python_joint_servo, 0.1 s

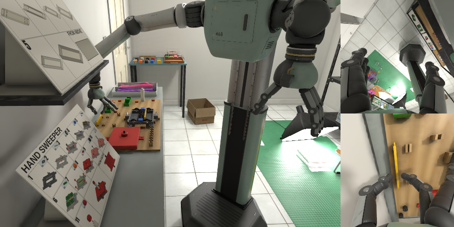R joints 75 65 -113 60 -55 12 -47, 460 -620 876, -1 1 -100, -72 69 1, 17, tips 0 -18 145, 23 102 129, 0 16 147, -23 102 129. L joints -30 133 20 119 -57 23 -125, 455 359 1159, 0 0 -100, 0 -100 0, 126, tips 0 76 145, 23 -74 147, 0 -74 147, -23 -74 147. Torso joints 882. Base. Camera 1032 502 1400, -66 -63 -41, -69 72 0
right.servo_j([1.303, 1.142, -1.967, 1.045, -0.955, 0.210, -0.812])
right.gripper.move(0.017)
right.move_thumb(0.000, -0.018, 0.145)
right.move_index(0.023, 0.102, 0.129)
right.move_middle(0.000, 0.016, 0.147)
right.move_ring(-0.023, 0.102, 0.129)
left.servo_j([-0.526, 2.318, 0.355, 2.076, -0.989, 0.403, -2.181])
left.gripper.move(0.126)
left.move_thumb(0.000, 0.076, 0.145)
left.move_index(0.023, -0.074, 0.147)
left.move_middle(0.000, -0.074, 0.147)
left.move_ring(-0.023, -0.074, 0.147)
torso.move(0.882)
base.move(0.000, 0.000, 0.000)

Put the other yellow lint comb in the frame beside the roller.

right.servo_j([1.276, 1.129, -1.965, 1.029, -0.926, 0.211, -0.807])
right.move_thumb(0.000, -0.019, 0.145)
right.move_ring(-0.023, 0.103, 0.129)
